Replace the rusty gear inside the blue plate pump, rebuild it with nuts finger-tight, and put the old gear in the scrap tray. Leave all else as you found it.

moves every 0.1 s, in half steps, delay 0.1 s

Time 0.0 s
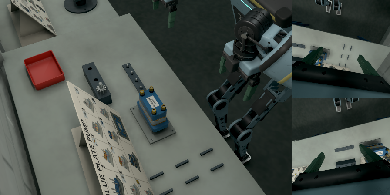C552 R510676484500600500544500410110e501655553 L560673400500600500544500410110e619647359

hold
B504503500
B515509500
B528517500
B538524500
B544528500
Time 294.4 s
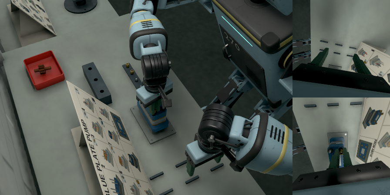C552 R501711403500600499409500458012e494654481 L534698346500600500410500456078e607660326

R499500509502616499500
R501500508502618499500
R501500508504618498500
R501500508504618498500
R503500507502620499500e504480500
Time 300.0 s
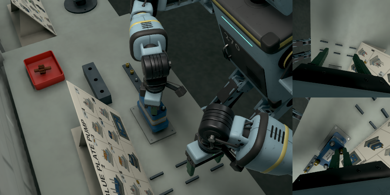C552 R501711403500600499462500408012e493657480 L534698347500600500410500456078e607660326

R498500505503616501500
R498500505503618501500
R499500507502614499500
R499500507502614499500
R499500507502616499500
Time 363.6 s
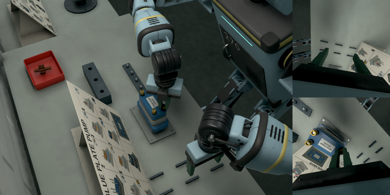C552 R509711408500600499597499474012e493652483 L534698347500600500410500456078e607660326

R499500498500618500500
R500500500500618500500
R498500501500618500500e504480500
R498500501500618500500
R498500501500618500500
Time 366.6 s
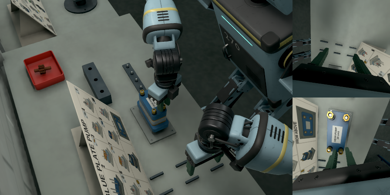C552 R510711408500600500556500583025e505627479 L534698347500600500410500456078e607660326

R498502501500384500500
R498502501500382500500
R500500500500382500500e483526505
R502500499500382500500
R500500500500384500500
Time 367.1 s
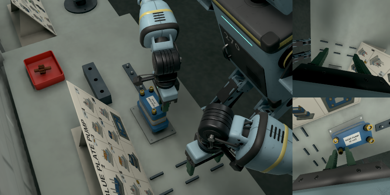C552 R509711408500600500450500586025e499635482 L534698347500600500410500456078e607660326

R500500500500382500500
R500500500500380500500e491520499
R500500500500382500500
R500500500500384500500
R500500500500384500500
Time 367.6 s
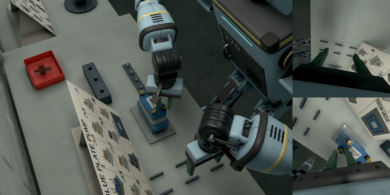C552 R509711408500600500400500492025e496642483 L534698347500600500410500456078e607660326

R500500500500382500500
R500500500500382500500e494514502
R500500500500382500500
R500500500500382500500
R500502500500382500500
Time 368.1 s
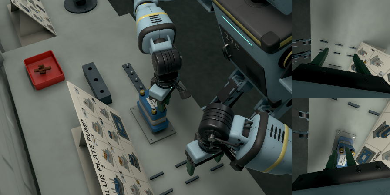C552 R509711408500600500464500407025e494647483 L534698347500600500410500456078e607660326

R500500500500384500500
R500502500500382500500e497512499
R500500500500380500500
R500500500500384500500
R500500500500386500500
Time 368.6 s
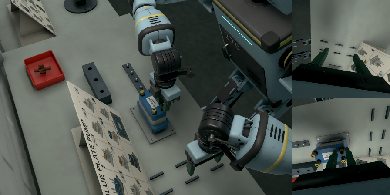C552 R509711408500600500568500426025e493651483 L534698347500600500410500456078e607660326

R500500500500398500500
R502502499501420502475
R502500499501452502500
hold
R500500500500498500500
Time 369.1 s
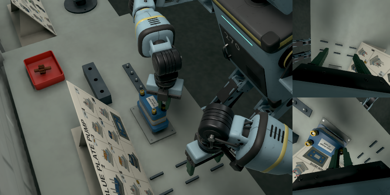C552 R509711408500600500598500478013e493654483 L534698347500600500410500456078e607660326

hold
hold
R500500500500550500500e502490499
R500500500500600500500
R500500500500618500500
R499500498500618500500e504482500
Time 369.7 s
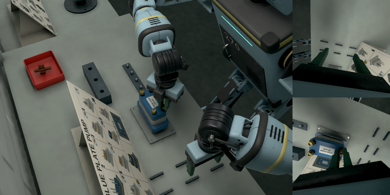C552 R509711408500600500569500428012e493652483 L534698347500600500410500456078e607660326

R497500499500618500500
R498500501500618500500
R498500501500618500500
R496500502500620500500
R496500502500618500500e505478502
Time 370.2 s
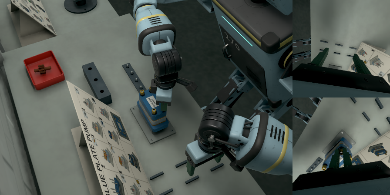C552 R509711407500600500465500406012e494648483 L534698347500600500410500456078e607660326

R497500503500618500500
R497500503501620502500
R498500505503618501500
R500500504502618499500
R500500504502618499500e511474500
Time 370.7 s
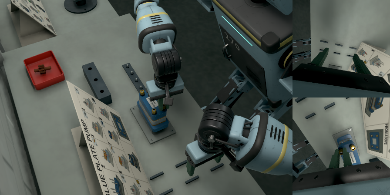C552 R509711407500600499400500491012e496643482 L534698347500600500410500456078e607660326

R500500506503618501500
R500500506503618501500
R502500506502618499500
R502500506502618499500
R502500506502620499500e517470495
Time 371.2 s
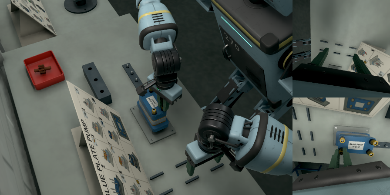C552 R509711408500600499449500586012e499636482 L534698347500600500410500456078e607660326

R502500506502618499500
R503500503502616499500
R503500503502614499500
R503500503502602499500
R503500503500580500515
